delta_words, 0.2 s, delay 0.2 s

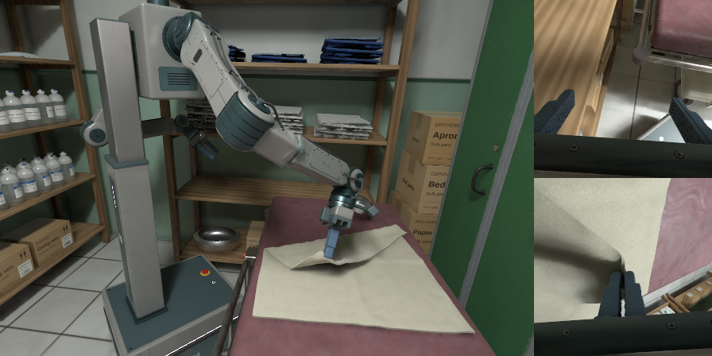R 171 431 653, -29 81 -51, 4 -52 -85, 4. L -252 357 1381, 73 69 -1, -1 0 -100, 110. Camera 1199, 1 33 95, 100 -2 0

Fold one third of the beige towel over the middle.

R left 65 down 5 away 12 tipnear 4 cw 16 tipright 2 close 4 L right 0 tipaway 0
